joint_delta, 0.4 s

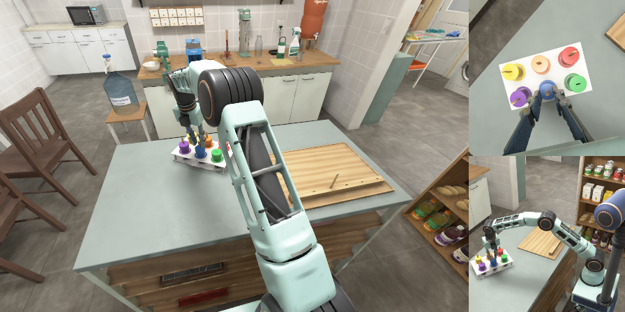R joints -9 48 7 62 -14 64 52, 685 110 126, 14 -10 -98, -55 -84 1, 28. Torso joints 380. Base. Camera 2 116 643, 72 -17 -67, -23 -97 0

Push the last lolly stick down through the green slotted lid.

R535441508554510507451500 B500500500
